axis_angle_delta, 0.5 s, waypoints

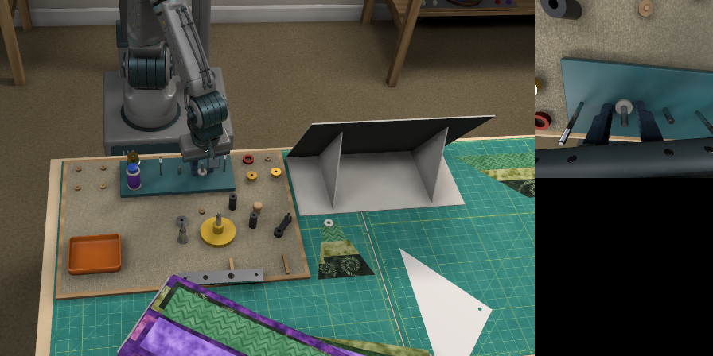R 370 110 41, -14 -2 -99, 18 -98 0, 30. Base. Camera 1443 -17 1223, -65 18 -74, 16 98 9

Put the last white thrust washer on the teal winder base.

position: 1.0 0.7 6.4; rotation: 0.17 0.03 -0.99 3.0; gripper: 3.4
base: 0.0 0.0 0.0
